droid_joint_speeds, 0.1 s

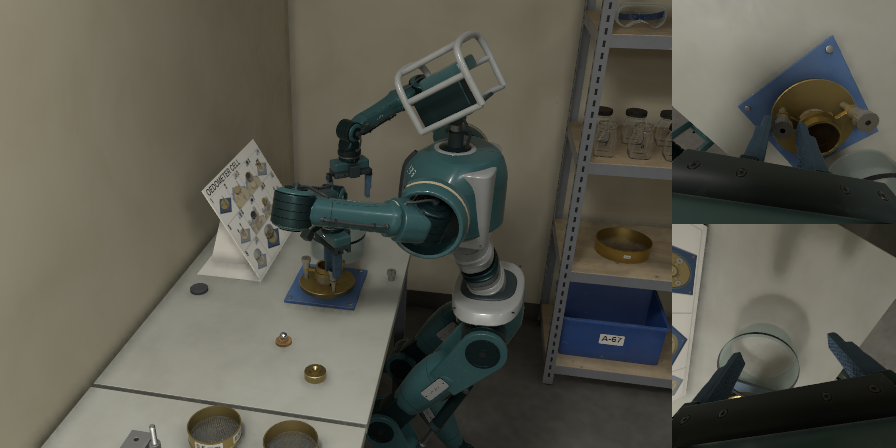R joints 125 57 -125 124 -77 76 -71, 369 -235 141, 0 0 -100, -75 -66 0, 110. L joints 109 36 -114 132 93 -71 139, 309 114 88, 0 0 -100, 73 -69 0, 32. Torso joints 343. Base. Camera -175 1576 989, 28 -85 -45, -95 -30 -1

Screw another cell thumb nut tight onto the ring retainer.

[0.00, 0.01, 0.00, -0.01, 0.00, 0.00, -0.01, 0.00, -0.05, -0.01, 0.07, -0.02, -0.01, -0.07, -1.30, 1.00, 0.000, 0.000, 0.000, 0.00]
